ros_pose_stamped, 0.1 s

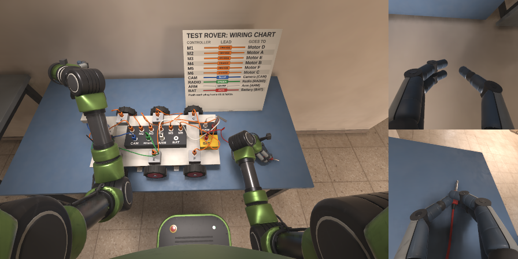R 424 -358 819, -28 -72 -64, -94 8 32, 0, tips 0 -9 144, 12 1 144, -12 13 148. L 655 426 1167, 82 30 -48, -21 95 24, 21, tips 0 20 146, 12 -19 147, -12 -19 146. Base. Head -1 60. Camera 100 -1 1647, 50 -1 -87, -3 -100 0
right_pose: {position: {x: 0.4241, y: -0.3579, z: 0.8194}, orientation: {x: 0.658, y: -0.623, z: 0.160, w: 0.392}}
right_gripper: {position: 0.0000}
right_thumb: {thumb_x: 0.0000, thumb_y: -0.0088, thumb_z: 0.1442}
right_index: {index_x: 0.0115, index_y: 0.0006, index_z: 0.1436}
right_middle: {middle_x: -0.0115, middle_y: 0.0134, middle_z: 0.1479}
left_pose: {position: {x: 0.6548, y: 0.4259, z: 1.1666}, orientation: {x: -0.034, y: 0.859, z: 0.157, w: 0.485}}
left_gripper: {position: 0.0214}
left_thumb: {thumb_x: 0.0000, thumb_y: 0.0195, thumb_z: 0.1456}
left_index: {index_x: 0.0115, index_y: -0.0190, index_z: 0.1469}
left_middle: {middle_x: -0.0115, middle_y: -0.0189, middle_z: 0.1464}
base: {forward: 0.0000, left: 0.0000, turn_left: 0.000}
head: {pan: -0.026, tilt: 1.047}

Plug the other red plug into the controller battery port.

right_pose: {position: {x: 0.4241, y: -0.3583, z: 0.8196}, orientation: {x: 0.658, y: -0.623, z: 0.160, w: 0.392}}
right_gripper: {position: 0.0002}
right_thumb: {thumb_x: 0.0000, thumb_y: 0.0049, thumb_z: 0.1377}
right_index: {index_x: 0.0115, index_y: -0.0039, index_z: 0.1413}
right_middle: {middle_x: -0.0115, middle_y: -0.0058, middle_z: 0.1399}
left_pose: {position: {x: 0.6547, y: 0.4258, z: 1.1667}, orientation: {x: -0.034, y: 0.859, z: 0.157, w: 0.485}}
left_gripper: {position: 0.0217}
left_index: {index_x: 0.0115, index_y: -0.0187, index_z: 0.1468}
left_middle: {middle_x: -0.0115, middle_y: -0.0189, middle_z: 0.1463}
base: {forward: -0.0001, left: -0.0001, turn_left: 0.000}
